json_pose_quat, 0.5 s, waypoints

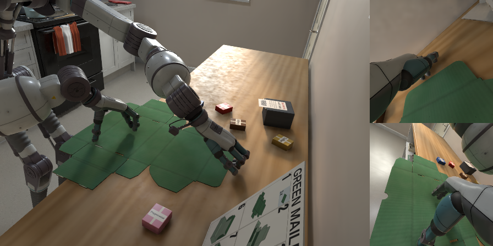R 584 -125 876, 1 2 -100, 50 87 2, 119, tips 22 -14 152, 30 130 154, 6 130 154. L 976 -94 849, 11 15 -98, -99 -4 -12, 0, tips 83 -118 99, 33 -101 130, 7 -106 137. Base. Camera 1086 -780 1416, -29 80 -52, 92 38 7
{"right": {"position": [0.584, -0.125, 0.876], "rotation": [0.003, 0.259, 0.966, 0.010], "gripper": 0.119, "thumb": [0.022, -0.014, 0.152], "index": [0.030, 0.130, 0.154], "middle": [0.006, 0.130, 0.154]}, "left": {"position": [0.976, -0.094, 0.849], "rotation": [0.095, -0.721, 0.687, 0.013], "gripper": 0.000, "thumb": [0.083, -0.118, 0.099], "index": [0.033, -0.101, 0.130], "middle": [0.007, -0.106, 0.137]}, "base": [0.000, 0.000, 0.000]}

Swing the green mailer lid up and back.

{"right": {"position": [0.583, -0.124, 0.868], "rotation": [0.016, 0.259, 0.966, 0.012], "middle": [0.006, 0.130, 0.155]}, "left": {"position": [0.980, -0.090, 0.858], "rotation": [0.019, -0.694, 0.720, 0.018], "middle": [0.007, -0.105, 0.138]}}
